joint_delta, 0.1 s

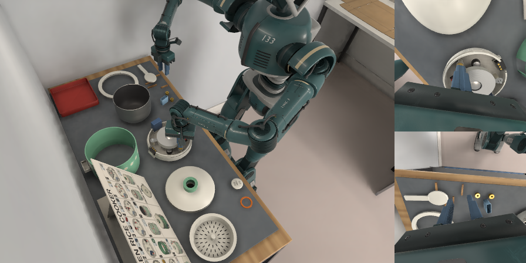R joints 74 78 -91 123 78 -78 29, 347 -328 108, 0 0 -100, -30 95 0, 32. L joints 79 23 -96 87 80 -79 -63, 478 73 79, 0 0 -100, 78 -62 0, 0. Torso joints 450. Base. Camera 806 659 1046, -35 -50 -79, -86 52 5

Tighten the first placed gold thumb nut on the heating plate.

R496446485491480506368499 L487502519502487486806500 B500500500
